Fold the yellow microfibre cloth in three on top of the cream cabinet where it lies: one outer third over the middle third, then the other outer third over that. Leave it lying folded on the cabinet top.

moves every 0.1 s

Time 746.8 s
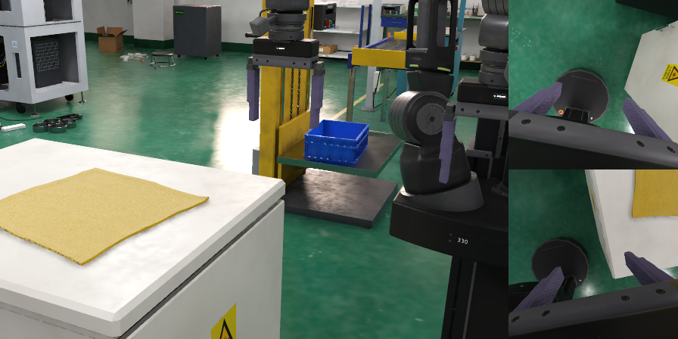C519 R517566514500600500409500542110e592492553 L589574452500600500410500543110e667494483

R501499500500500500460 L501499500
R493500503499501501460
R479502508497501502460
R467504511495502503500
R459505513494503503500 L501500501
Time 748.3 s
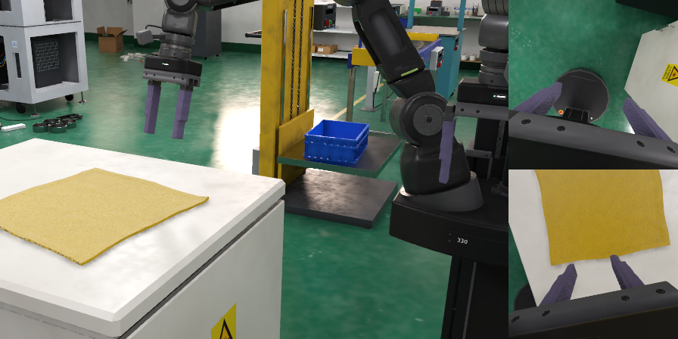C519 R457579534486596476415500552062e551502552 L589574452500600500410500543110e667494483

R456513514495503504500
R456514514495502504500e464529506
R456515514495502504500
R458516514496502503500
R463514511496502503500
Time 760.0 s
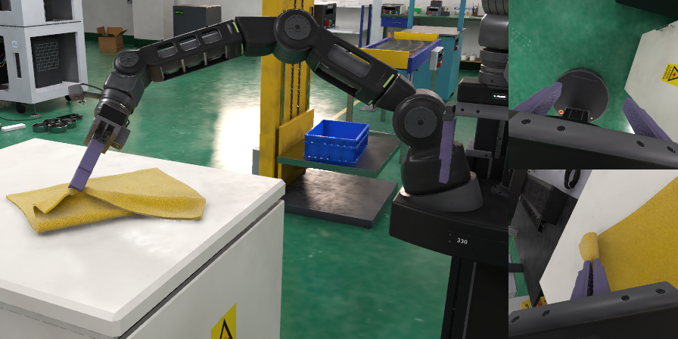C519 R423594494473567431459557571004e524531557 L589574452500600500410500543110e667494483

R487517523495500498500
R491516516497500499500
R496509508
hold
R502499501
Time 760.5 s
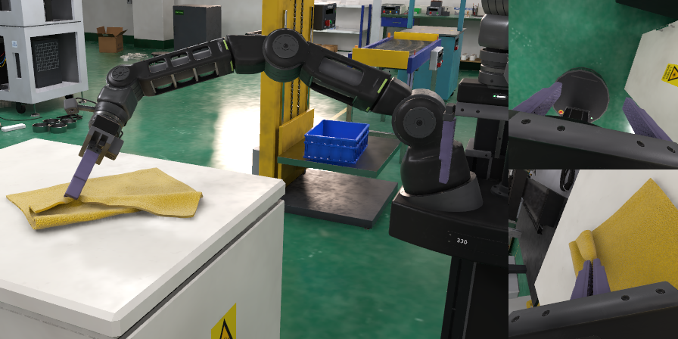C519 R419600500474564428460561569004e520540559 L589574452500600500410500543110e667494483

hold
hold
R501498500
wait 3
R502499501500500500532
hold
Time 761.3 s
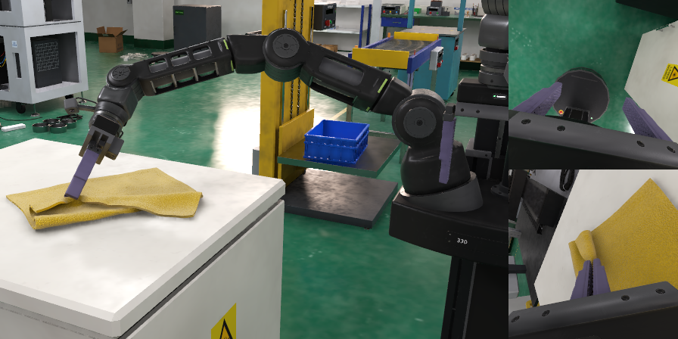C519 R419600500474564428460560569004e520540559 L589574452500600500410500543110e667494483

hold
R501498500
hold
hold
hold
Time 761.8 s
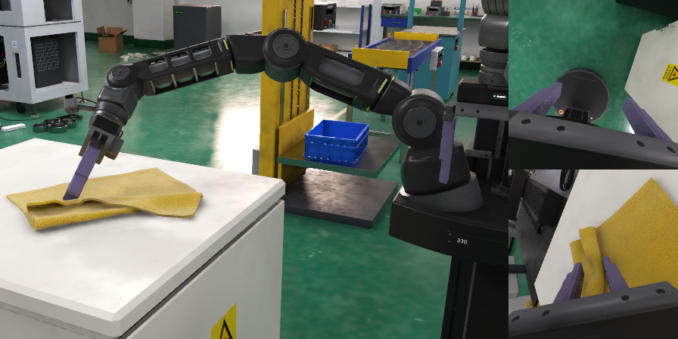C519 R419600500474564428460561569036e520540559 L589574452500600500410500543110e667494483

hold
hold
R501495501
R502490501501500500500
R503485505506499499500
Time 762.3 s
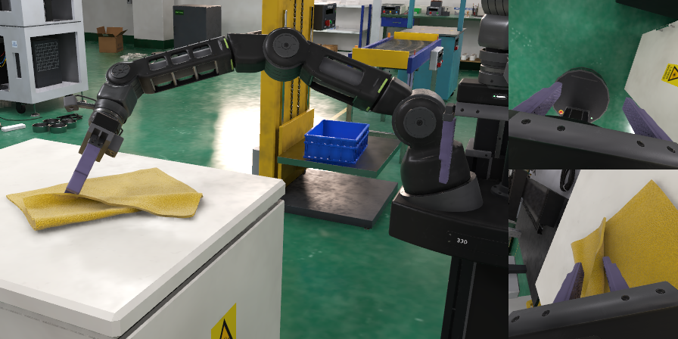C519 R419598500474565428460560569036e520540559 L589574452500600500410500543110e667494483

R505482509512497498500
R511482507515496498500
R519484503516497498500
R532486496517497498500
R543488491516496498500
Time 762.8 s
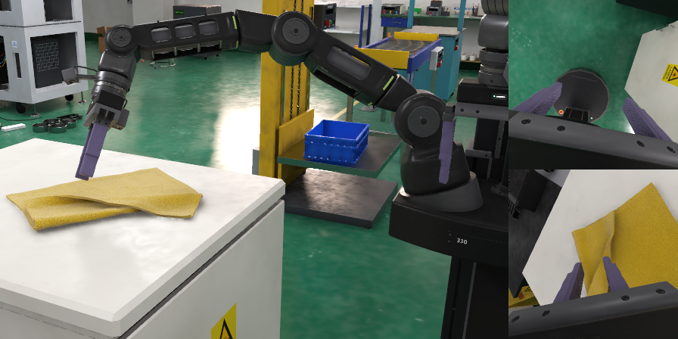C519 R427590502481583447457541581036e524528552 L589574452500600500410500543110e667494483

R548490489515497498500
R549494489515497497500
R549497490516496497500
R549500492517496497500
R549503494517496497500
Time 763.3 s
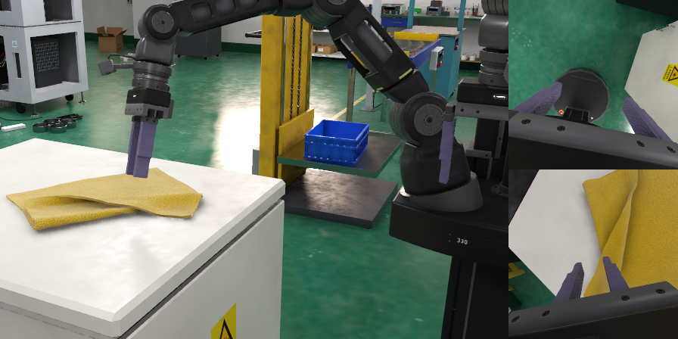C519 R450587496486594470454521586036e540510547 L589574452500600500410500543110e667494483

R548505495516496497500
R542507497514497497500
R533507498511498498500
R519504499506498498500
R507500500502499499500
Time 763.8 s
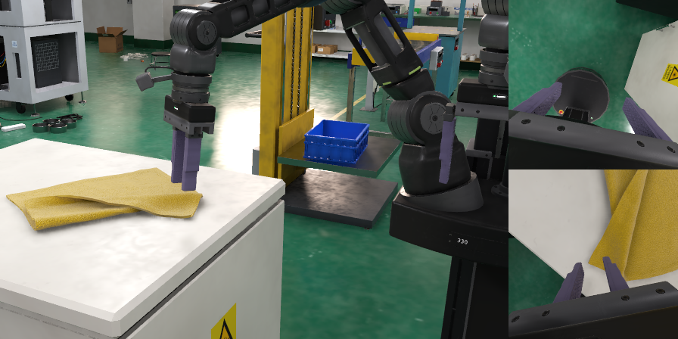C519 R472591494491599494449500586036e547505544 L589574452500600500410500543110e667494483

hold
R502499500
hold
hold
R503508500500496500500
R504518500500492500500
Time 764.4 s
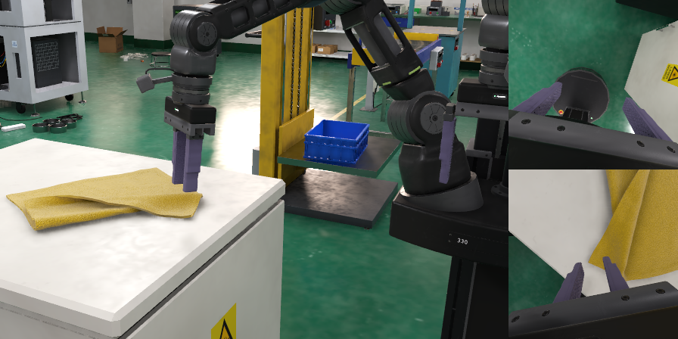C519 R472591494492600495448500586036e546505544 L589574452500600500410500543110e667494483

R504523500500492500500
R503522500500495501500
R502518500500497501500
R502513501500499500500
R501508501
